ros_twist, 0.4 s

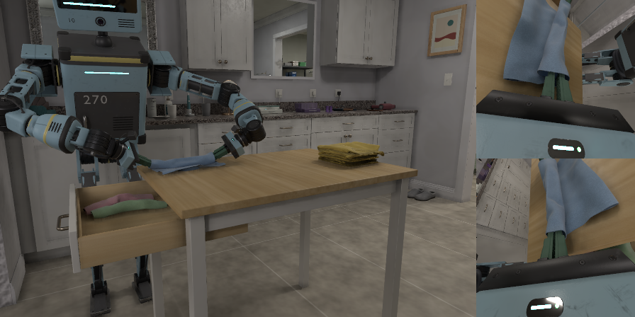R 445 93 786, -24 85 -48, 90 1 -43, 2. L 445 344 787, -25 -84 -49, -90 0 44, 6. Base. Camera 1630 -150 1017, -87 45 -18, 46 89 -1

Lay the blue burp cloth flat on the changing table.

right_twist: {linear: {x: 0.000, y: 0.000, z: 0.000}, angular: {x: 0.00, y: 0.00, z: 0.00}}
right_gripper: {position: 0.000}
left_twist: {linear: {x: 0.002, y: 0.027, z: 0.004}, angular: {x: 0.07, y: -0.02, z: -0.03}}
left_gripper: {position: 0.009}
cmd_vel: {linear: {x: 0.000, y: 0.000}, angular: {z: 0.000}}
